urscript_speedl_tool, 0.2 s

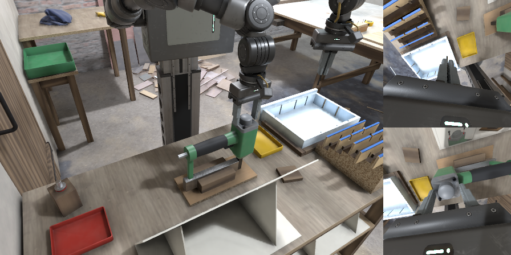R 165 459 637, 0 100 0, -88 0 -47, 58. L 415 360 757, 0 100 0, -99 0 12, 3. Base. Camera 687, 0 61 79, 100 -1 0

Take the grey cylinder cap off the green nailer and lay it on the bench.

speedl(in_tool([0.000, -0.001, 0.001, 0.00, 0.00, 0.00]), a=5) # right
rq_move(213) # right
speedl(in_tool([0.000, 0.000, 0.000, 0.00, 0.00, 0.00]), a=5) # left
rq_move(255) # left
set_base([0.000, 0.000, 0.00])
